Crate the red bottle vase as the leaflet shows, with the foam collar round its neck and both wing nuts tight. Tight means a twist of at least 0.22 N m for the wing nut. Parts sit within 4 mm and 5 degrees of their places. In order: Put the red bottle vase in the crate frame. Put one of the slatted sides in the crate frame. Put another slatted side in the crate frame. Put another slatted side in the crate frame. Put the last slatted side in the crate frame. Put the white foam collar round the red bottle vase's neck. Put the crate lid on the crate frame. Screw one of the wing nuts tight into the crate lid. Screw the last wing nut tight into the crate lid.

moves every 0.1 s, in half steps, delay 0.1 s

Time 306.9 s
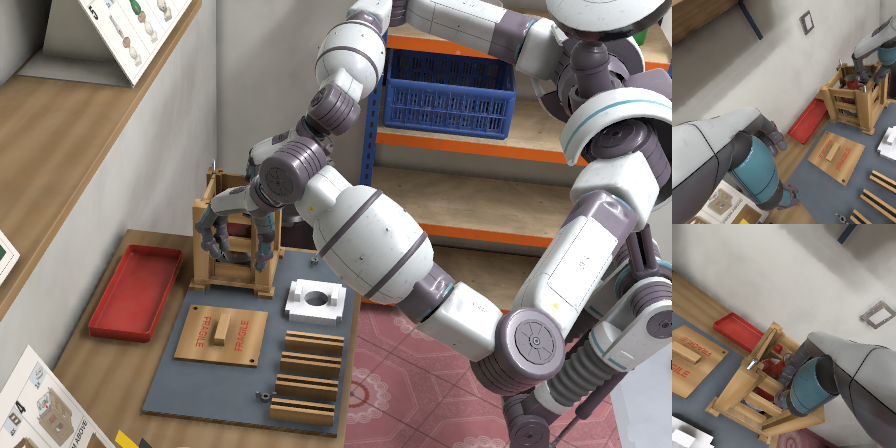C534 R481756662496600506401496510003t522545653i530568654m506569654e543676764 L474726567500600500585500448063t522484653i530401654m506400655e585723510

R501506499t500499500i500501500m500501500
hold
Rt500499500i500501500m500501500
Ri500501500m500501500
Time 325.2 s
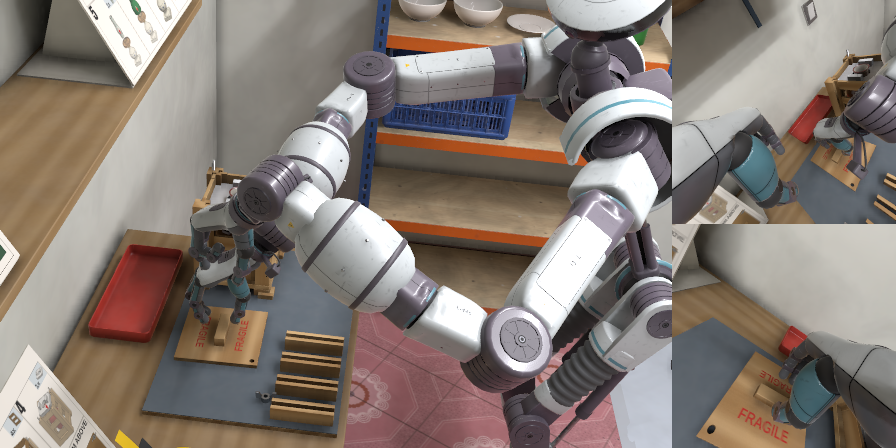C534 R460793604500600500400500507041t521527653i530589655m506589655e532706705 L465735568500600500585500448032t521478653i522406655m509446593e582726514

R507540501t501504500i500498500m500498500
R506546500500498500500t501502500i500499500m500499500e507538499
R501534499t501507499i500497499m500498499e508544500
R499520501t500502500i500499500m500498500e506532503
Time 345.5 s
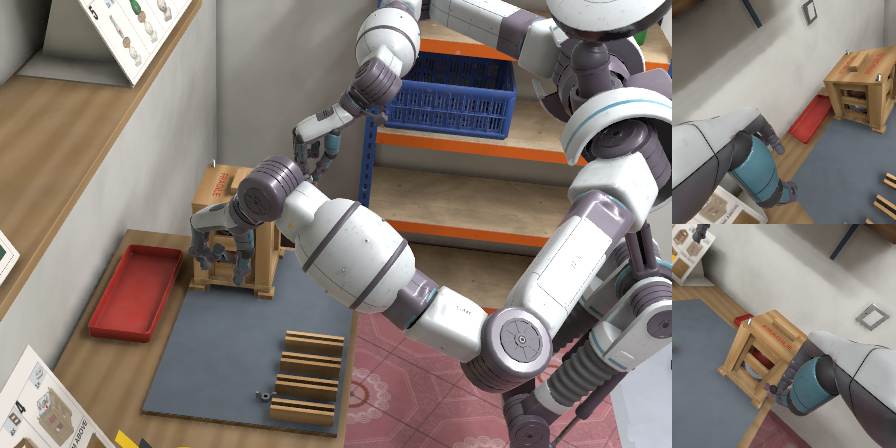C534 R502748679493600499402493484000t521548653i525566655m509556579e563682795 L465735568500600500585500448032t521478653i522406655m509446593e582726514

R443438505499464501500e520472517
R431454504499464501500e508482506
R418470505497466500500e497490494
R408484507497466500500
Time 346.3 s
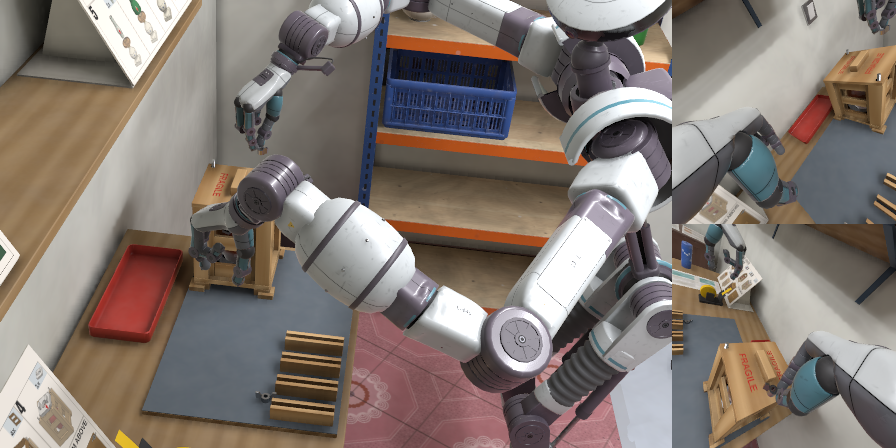C534 R469734682495600495423493437000t521548653i525566655m509556579e562677793 L465735568500600500585499448032t521478653i522406655m509446593e582726514

R401504508500470503500
R417512507500474503500
R438518505500482503500
R459522504500488503500
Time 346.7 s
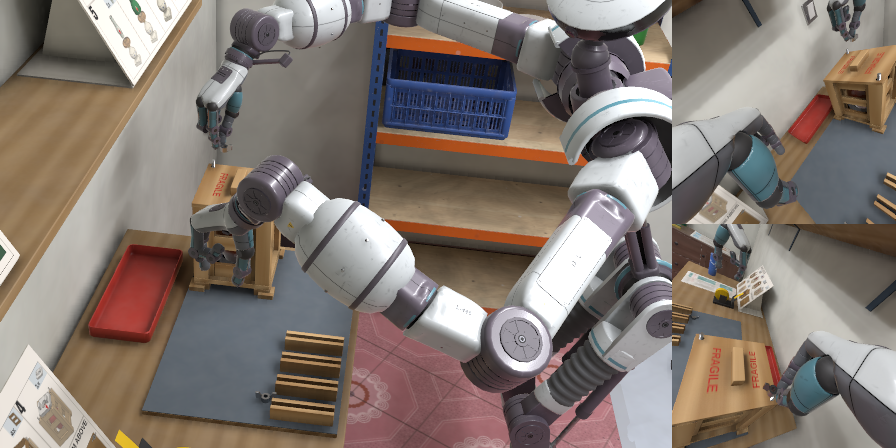C534 R449735684495600494438492422000t521548653i525566655m509556579e553683783 L465735567501600500585499448032t521478653i522406655m509446593e582725514

R482520504e492512489
R496510501e499500499
Re501498501
hold
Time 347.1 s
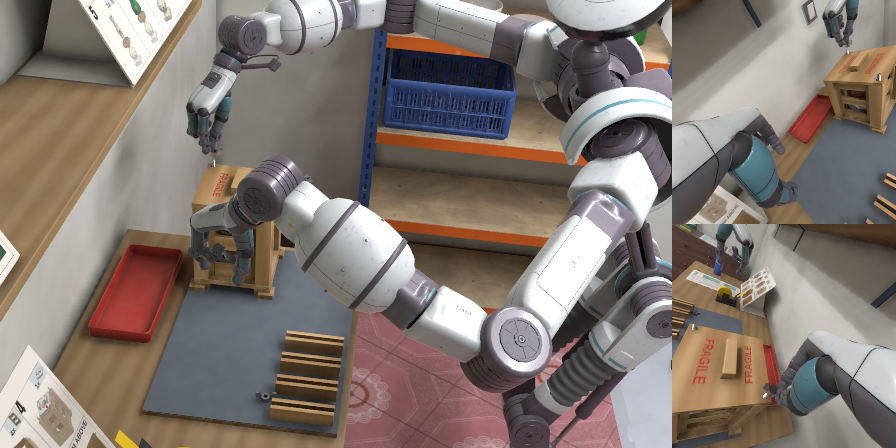C534 R445739684495600494441492420000t521548653i525566655m509556579e551687779 L465735568500600500585499448032t521478653i522406655m509446593e582726514

hold
hold
hold
hold
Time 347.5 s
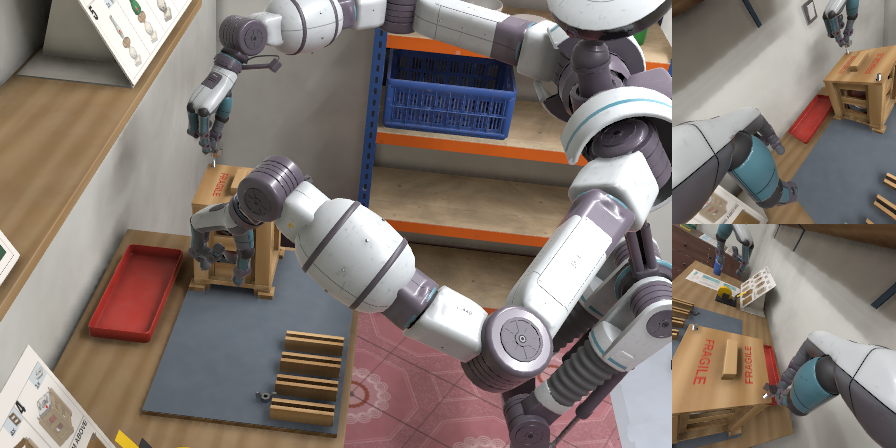C534 R445739684494600494441492420000t521548653i525566655m509556579e551687779 L465735568500600500585499448032t521478653i522406655m509446593e582725514

R494506500499500499500
R492510500497500497500
R493512499
R497508500t504515495i502485494
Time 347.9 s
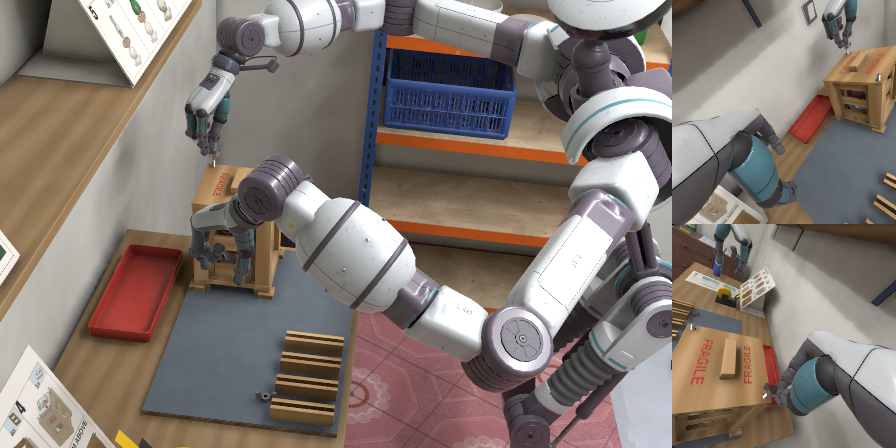C534 R444740684496600492441491420000t521548653i525566655m509556579e550688778 L465735568500600500585500448032t521478653i522406655m509446593e582725514

R501506501
R503506500
R501508499
R499508499
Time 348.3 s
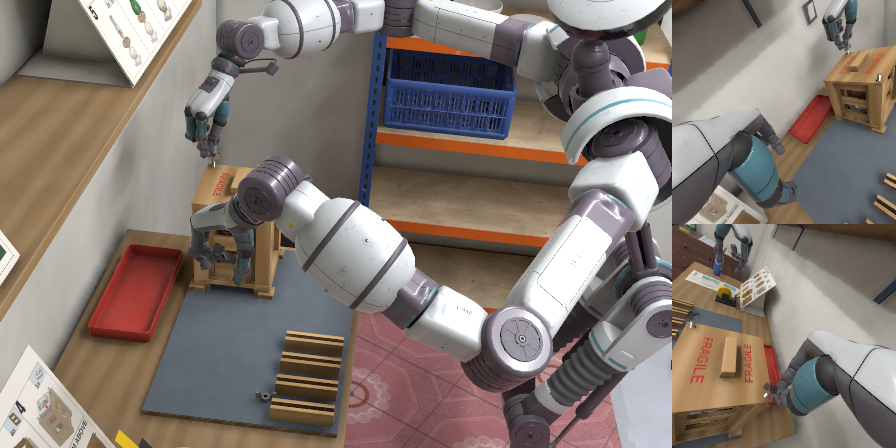C534 R444742684496600492441491420000t521548653i525566655m509556579e550689778 L465735568500600500585500448032t521478653i522406655m509446593e582725514

R499510499
R500508500
R500506500
hold
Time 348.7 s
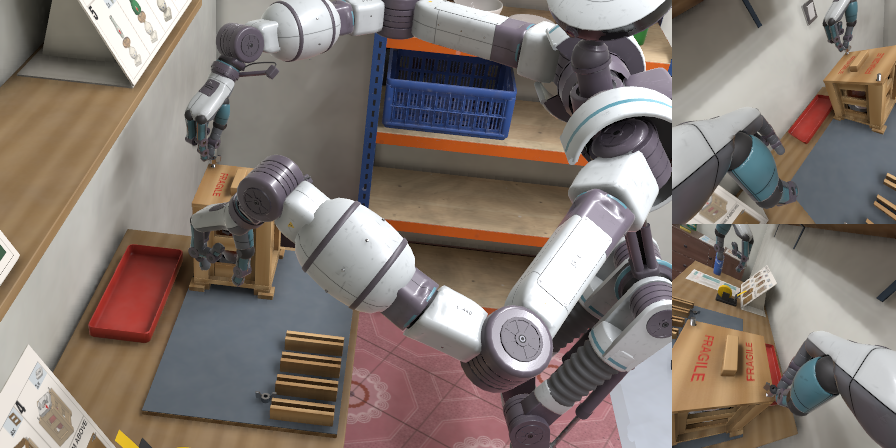C534 R444743684496600492441491420000t521548653i525566655m509556579e550690778 L465735568500600500585500448032t521478653i522406655m509446593e582725514

hold
hold
R499504501
R499506501
R497508500
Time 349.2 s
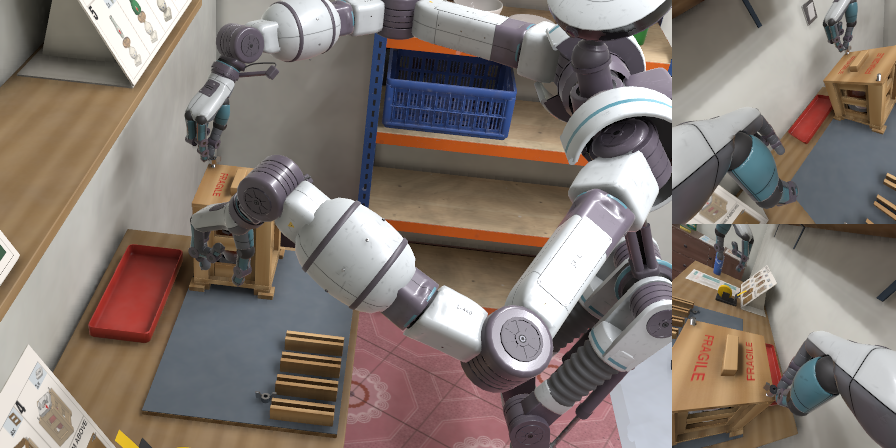C534 R444744684496600492441491420000t521548653i525566655m509556579e550690778 L465735568500600500585500448032t521478653i522406655m509446593e582725514

R497506500t503512496i502489496
Rt501504499i501496499
Rt499500500i500501500
R501502501501500499500t500499500
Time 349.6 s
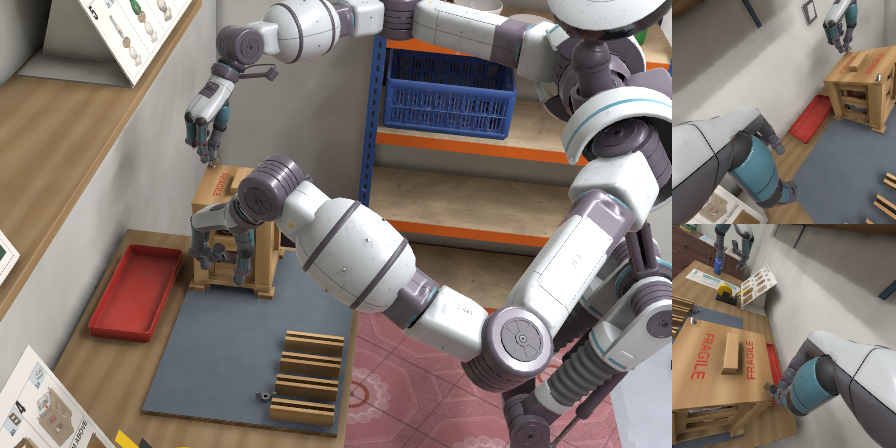C534 R444744684496600492441491420000t522547653i525566655m509556579e550691778 L466735568500600500585500448032t521478653i522406655m509446593e582725514

R504500504506500497500i499501500
R504500507507500496500t501499500i500501500
R507498510509500494500t501497500i500502500
R510498518507502496500t500493500i499508499m500499503e501480504
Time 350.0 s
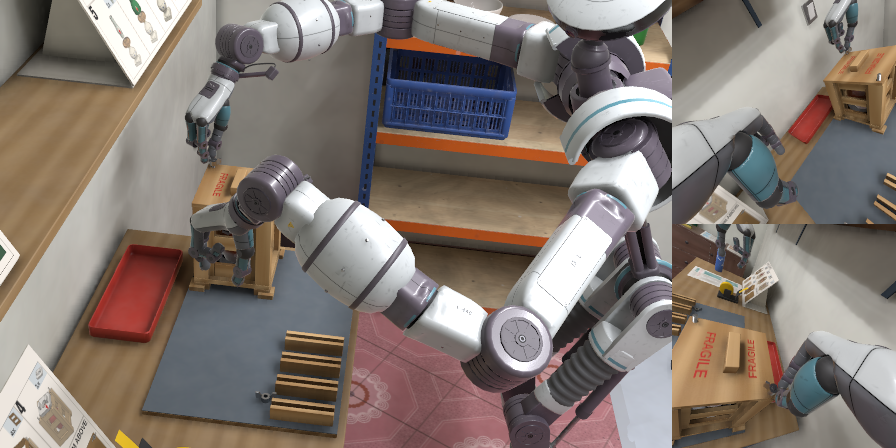C534 R445745685498600495441495420000t522546653i524569656m509556579e550689777 L465735567500600500585500448032t521478653i522406655m509446593e582725514

R513498527506504497500t500490500i499511498m500497505
R515498535504504499500t499488500i498514497m500499509
R520496537501504499500t500488500i498514497m500500506
R528500528500506500500t500491500i498511498m500500504
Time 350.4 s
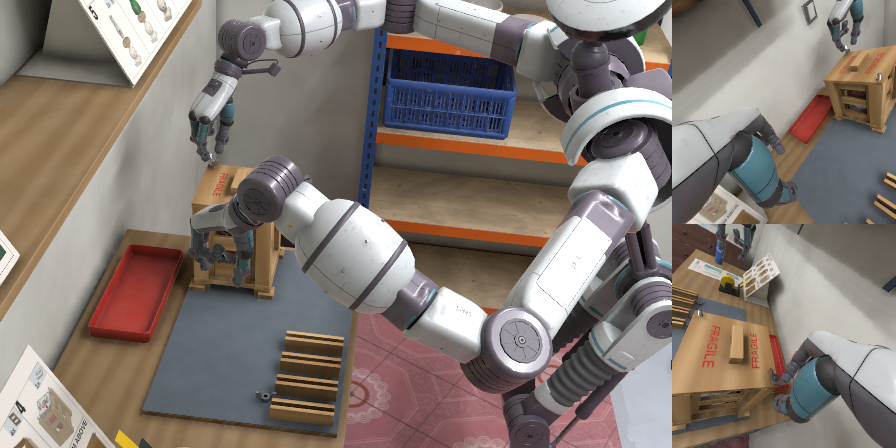C534 R447744690500600500439500421013t521536653i523584654m509553584e551686780 L465735567500600500585500448032t521478653i522406655m509446593e582726514

R535502519500506500500t500495500i499506499m500501505
R540500503500504500500i500501500
R540500489500504497500i500497501m500501504e514484517
R533500473500504497500i500494501
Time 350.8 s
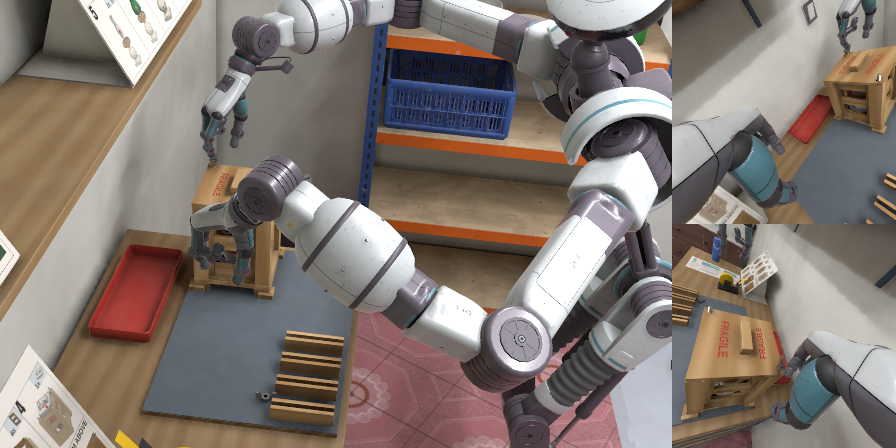C534 R454744694499600500435499424028t521527653i521598653m509554591e557686787 L465735568500600500585500448032t521478653i522406655m509446593e582726514

R521500462500504500500i500493501
R506504455500504500500t500501500i500493501
R490504456500504500500i500496501
R475506466500504500500i500499501
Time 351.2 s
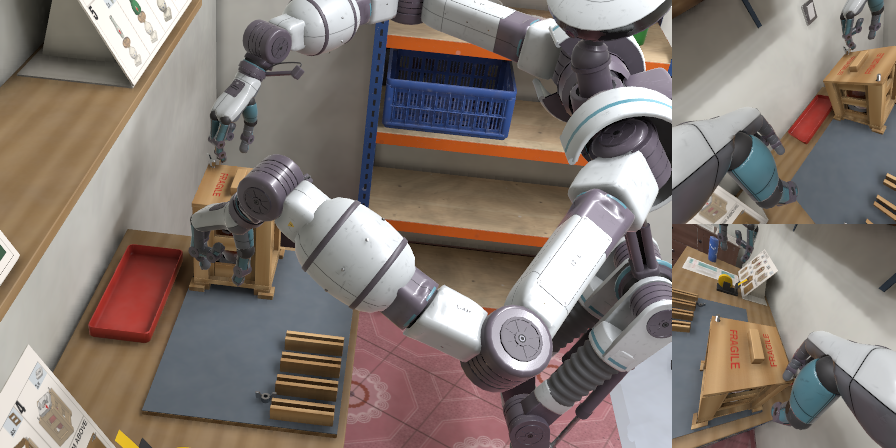C534 R459744688500600500432500426024t521527653i522588654m509555593e556683787 L466735568500600500585500448032t521478653i522406655m509446593e582726514

R466506477500504500500
R460502497500504500500
R462498513500504500500i499503500e489496483
R472496525500506500500
